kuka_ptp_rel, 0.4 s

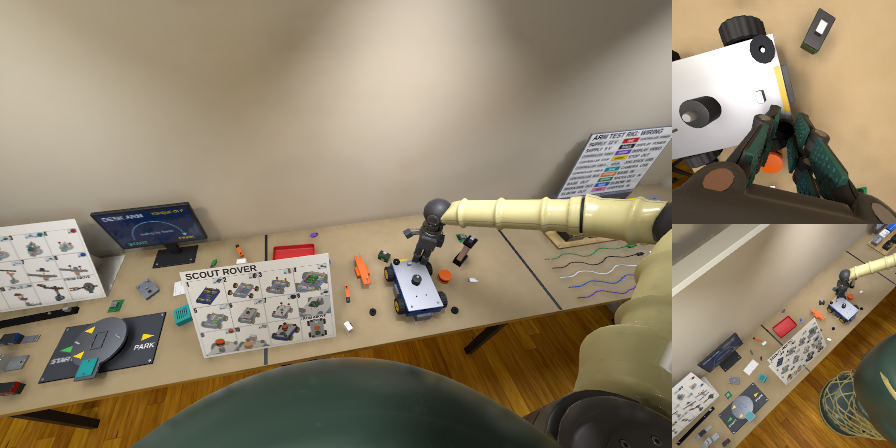R joints 85 66 63 105 79 61 165, 640 -425 867, 0 0 -100, 85 -53 0, 21. Torso joints 829. Base. Camera 128 -15 1676, 66 -12 -74, -18 -98 0

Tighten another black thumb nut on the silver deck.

PTP_REL {A1 0.74, A2 -0.24, A3 -0.95, A4 0.00, A5 0.28, A6 -0.37, A7 -12.19}
GRIP(30.9)
